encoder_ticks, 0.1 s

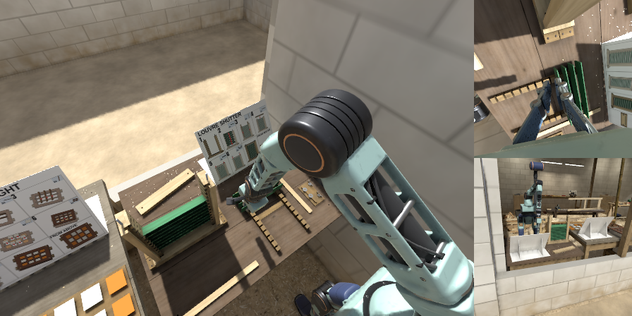R joints -16 52 -9 115 26 3 75, 503 34 141, 20 -7 -98, 98 -1 21, 12. Torso joints 455. Base. Camera 225 285 948, 50 -34 -79, -55 -83 1
1870,2641,1940,3353,2346,2081,2906,12,455,0,0,2048

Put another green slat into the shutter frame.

1954,2687,1933,3254,2310,2203,2863,12,455,0,0,2048
